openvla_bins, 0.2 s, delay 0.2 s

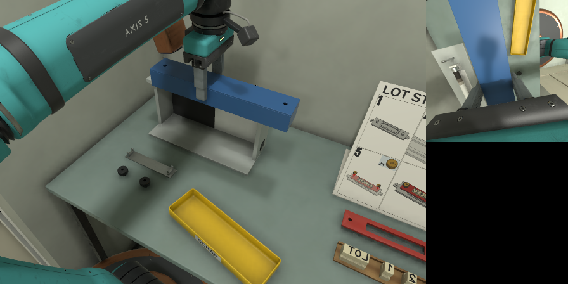R -7 -116 602, -2 72 70, -48 61 -64, 56. Camera 627, 2 -72 -69

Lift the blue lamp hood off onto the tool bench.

146 148 134 128 128 128 106
